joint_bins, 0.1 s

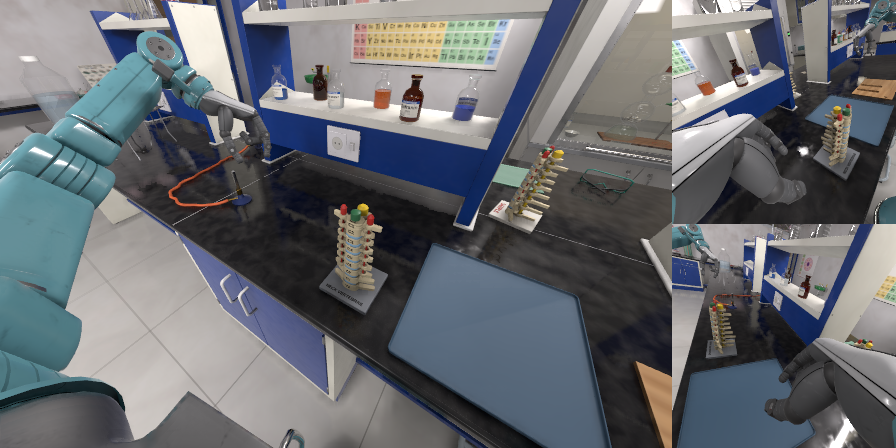R joints 105 64 -80 73 125 -84 -13, 493 -343 324, -26 37 -89, 81 58 1, 17, tips 16 24 124, 15 69 125, 6 43 74. L joints 97 59 -61 57 116 -97 -19, 501 398 327, -27 -38 -88, -82 57 0, 29, tips 15 -16 125, 15 -77 126, 7 -43 74. Torso joints 360. Base. Head 23 40. Camera 129 34 527, 71 30 -64, 40 -92 0

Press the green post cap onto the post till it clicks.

127 125 130 112 128 120 118 46 128 128 128 128 128 128 128 128 128 128 128 128 128 128 128 128 77 128 128 128 128 128 128 128 128 128 128 128 128 128 128 128
